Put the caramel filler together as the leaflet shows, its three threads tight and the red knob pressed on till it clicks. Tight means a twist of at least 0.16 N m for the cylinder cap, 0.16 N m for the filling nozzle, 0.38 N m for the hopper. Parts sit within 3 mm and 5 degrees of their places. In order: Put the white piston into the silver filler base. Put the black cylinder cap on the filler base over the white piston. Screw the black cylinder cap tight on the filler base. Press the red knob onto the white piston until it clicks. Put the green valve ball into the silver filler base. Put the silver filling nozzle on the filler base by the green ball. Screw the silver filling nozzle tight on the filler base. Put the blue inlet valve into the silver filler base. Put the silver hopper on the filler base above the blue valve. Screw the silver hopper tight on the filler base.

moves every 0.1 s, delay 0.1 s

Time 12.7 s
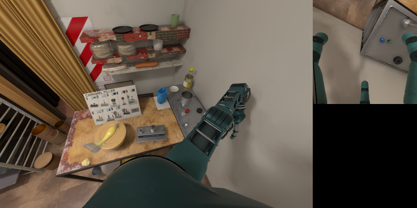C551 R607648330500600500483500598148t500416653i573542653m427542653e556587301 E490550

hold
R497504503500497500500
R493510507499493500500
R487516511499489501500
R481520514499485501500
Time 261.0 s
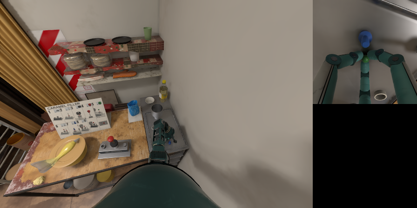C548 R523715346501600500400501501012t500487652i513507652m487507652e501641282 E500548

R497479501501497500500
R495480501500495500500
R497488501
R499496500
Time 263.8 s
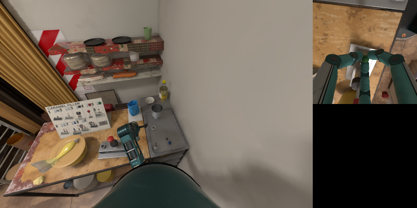C548 R456682332494600501487500401012t500487652i513507652m487507652e489648261 E500548

R469498492500481502500
R470499492500482501500
R471504493500483501500
R473511494500484502500
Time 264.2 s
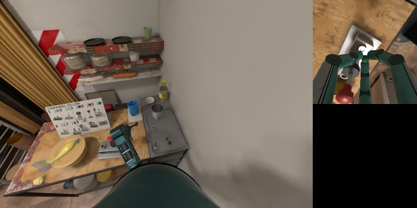C548 R442682328493600499515500401012t500487652i513507652m487507652e486648261 E500548

R482518495499489501500
R492522498
R498515500500499501500
R500505500
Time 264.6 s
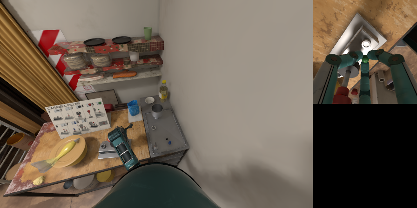C548 R437690327492600498525500403012t500487652i513507652m487507652e486648261 E500548

hold
hold
R502510500
R504520500
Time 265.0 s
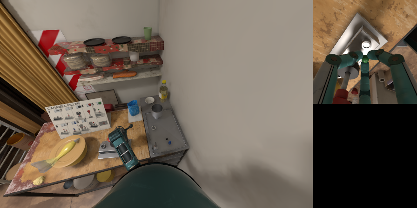C548 R438693327492600498525500403012t500487652i513507652m487507652e486648260 E500548

R503523500
R501520500t500504498i495497497m505498498
R500512500t500501499i498499499m502499499
Rt500499500i501500500m499500500
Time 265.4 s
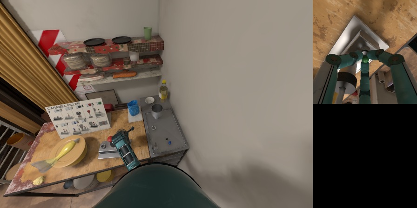C548 R438700327492600498525500403012t500487652i513507652m487508652e487648259 E500548

Rt500499500i501501500m499501500
Rt500498500i502501500m498501500
Rt500497500i502501500m498501500
hold
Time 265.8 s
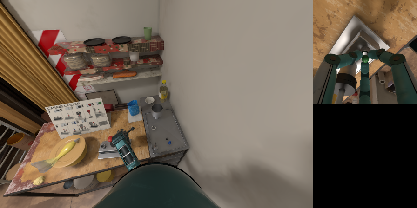C548 R438700327492600498525500403017t500484652i515509652m485509652e487648259 E500548

Rt500497500
R500498499
R501488499i501501500
R501477499m499500500
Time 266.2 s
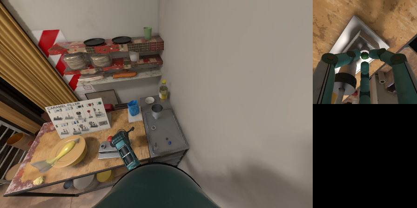C548 R438697327491600498525500403020t500481652i516509652m484509652e487648259 E500548

R501474499
R500478500
R499487500
hold
